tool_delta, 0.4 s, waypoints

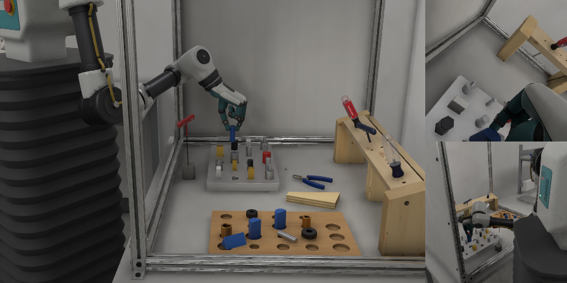R 57 421 1394, 0 100 0, 100 0 -4, 4, tips 15 33 125, 16 59 126, 6 45 65, -10 42 57, -22 42 52. Base. Camera 1315, 0 32 95, 100 1 0

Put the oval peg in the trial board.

R496501501500501500496t502508498i501492498m500500500r500500500l501499501 B499498500
